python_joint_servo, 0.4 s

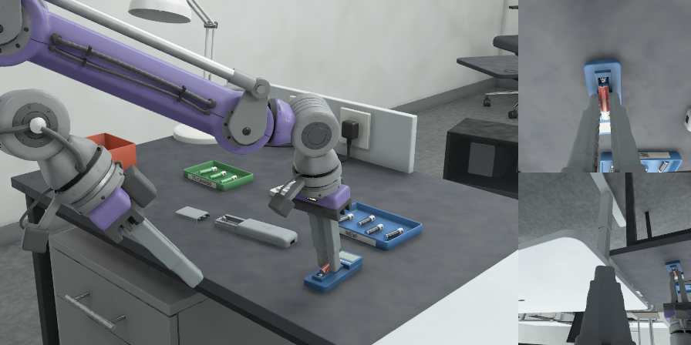R joints -28 14 130 -16 44 19, 482 63 164, 62 16 -77, -26 97 0, 0. L joints 11 57 108 -8 72 43, 664 352 35, 15 19 -97, -78 62 0, 10. Torso joints 280. Camera 563 -655 540, -1 94 -34, 100 1 0
right.servo_j([-0.492, 0.244, 2.273, -0.284, 0.775, 0.337])
right.gripper.move(0.000)
left.servo_j([0.189, 0.994, 1.883, -0.143, 1.248, 0.745])
left.gripper.move(0.010)
torso.move(0.280)

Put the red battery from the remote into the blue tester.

left.servo_j([0.189, 0.995, 1.885, -0.143, 1.248, 0.745])
left.gripper.move(0.025)
